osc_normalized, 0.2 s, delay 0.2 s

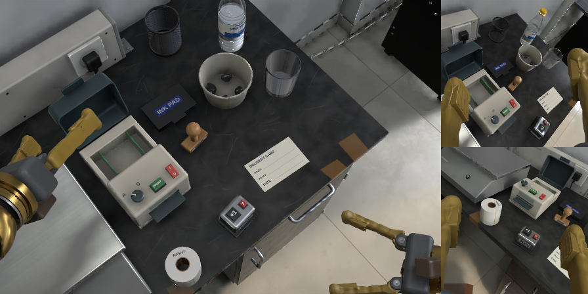R 327 -3 273, 15 95 -27, 99 -16 -2, 100. L 408 411 429, 88 -13 -46, 16 -83 53, 100. Camera 148 167 1017, 41 4 -91, 10 -99 0

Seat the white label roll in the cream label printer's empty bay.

[-0.038, 0.174, -0.159, -0.099, -0.012, 0.077, -1.00, -0.055, -0.045, -0.139, -0.200, 0.104, 0.012, -1.00]
